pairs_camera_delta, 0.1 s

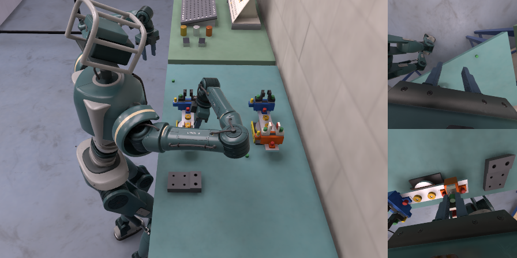R 12 -16 1362, -23 69 69, 1 71 -71, 15. L -219 -361 1607, -1 71 70, 68 -51 52, 47. Base. Camera 1110, 2 -71 -70

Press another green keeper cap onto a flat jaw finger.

R: position x=+1 y=+3 z=+3 grip=-15 | L: position x=+0 y=+0 z=+0 | base forward=+0 left=+0 turn_left=+0.0
